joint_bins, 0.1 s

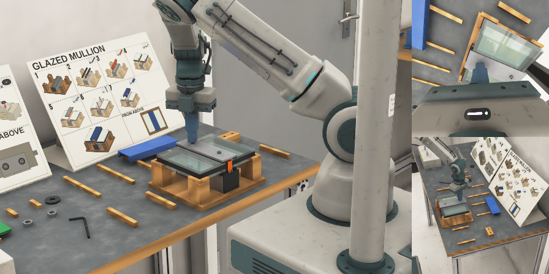R joints -37 50 -60 106 53 56 14, 552 -44 963, 1 0 -100, -87 -49 -1, 0. Torso joints 581. Base. Camera -609 947 1558, 70 -62 -36, -67 -74 -3

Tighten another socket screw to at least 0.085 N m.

127 126 127 129 126 129 129 0 128 128 128 128
